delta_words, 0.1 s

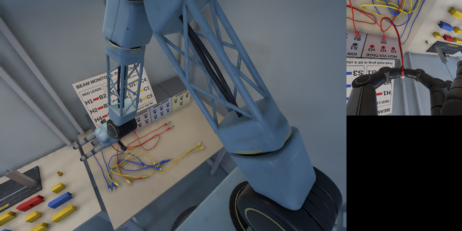R -356 663 443, -60 74 30, -60 -16 -79, 5, tips 0 -19 159, 30 126 155, 0 9 161, -30 119 162. Camera 952, 0 75 67, 100 0 0

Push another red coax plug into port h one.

R left 3 down 72 away 2 tipnear 1 cw 7 tipright 1 close 5t500517489i500501499m500476483r500502498
